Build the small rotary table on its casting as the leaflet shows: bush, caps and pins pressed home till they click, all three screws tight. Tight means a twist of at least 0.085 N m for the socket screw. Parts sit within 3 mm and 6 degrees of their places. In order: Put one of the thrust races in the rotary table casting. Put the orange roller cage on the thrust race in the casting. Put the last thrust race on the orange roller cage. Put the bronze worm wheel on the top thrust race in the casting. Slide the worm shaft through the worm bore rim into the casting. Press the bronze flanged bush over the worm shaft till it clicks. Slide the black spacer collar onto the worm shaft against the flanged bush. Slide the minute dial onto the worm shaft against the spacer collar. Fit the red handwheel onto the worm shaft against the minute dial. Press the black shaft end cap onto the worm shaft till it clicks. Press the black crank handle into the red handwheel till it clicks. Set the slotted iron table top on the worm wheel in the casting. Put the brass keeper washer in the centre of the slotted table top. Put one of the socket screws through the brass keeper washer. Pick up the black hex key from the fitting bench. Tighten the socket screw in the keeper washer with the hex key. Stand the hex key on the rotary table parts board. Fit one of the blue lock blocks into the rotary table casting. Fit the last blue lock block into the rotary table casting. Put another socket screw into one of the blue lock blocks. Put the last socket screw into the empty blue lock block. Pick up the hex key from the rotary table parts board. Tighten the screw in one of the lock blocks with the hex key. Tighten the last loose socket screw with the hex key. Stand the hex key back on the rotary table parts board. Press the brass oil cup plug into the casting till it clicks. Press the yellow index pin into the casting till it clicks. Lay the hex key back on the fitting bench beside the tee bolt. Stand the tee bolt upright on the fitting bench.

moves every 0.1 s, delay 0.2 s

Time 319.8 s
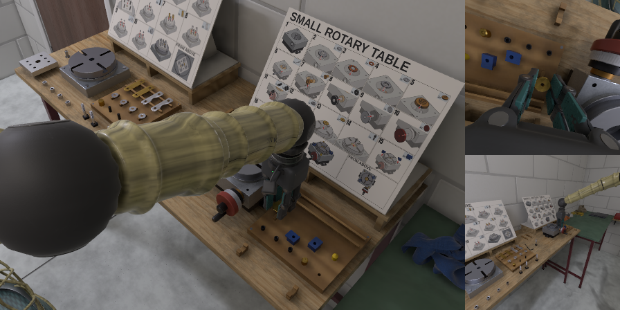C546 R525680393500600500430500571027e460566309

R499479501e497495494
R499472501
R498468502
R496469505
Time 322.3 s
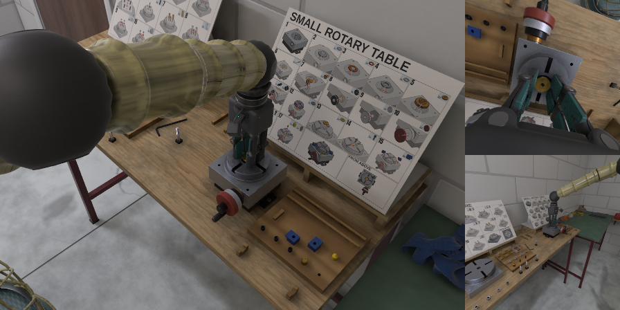C546 R508665417500600500430500571027e459554321

R499500500
R499500501
hold
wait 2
R499500500500500500515
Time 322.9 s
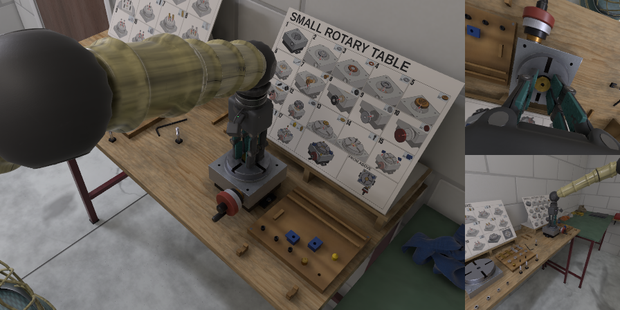C546 R508665417500600500430500571027e459554322

R499500500500500500508
hold
hold
hold
hold
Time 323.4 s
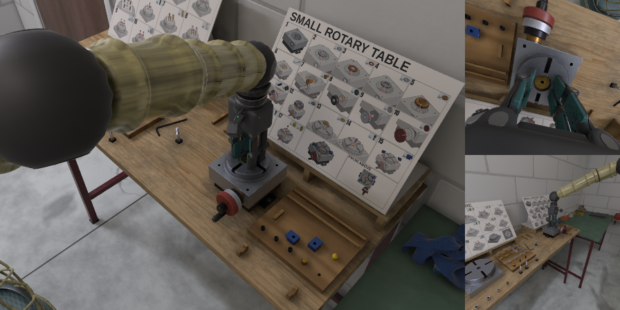C546 R508666417500600500430500571035e459554322

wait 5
R500497500500497500483
R500495498500494500500
R500491495500490500500
R500488493500485500500
R500489492500483500500e499505485
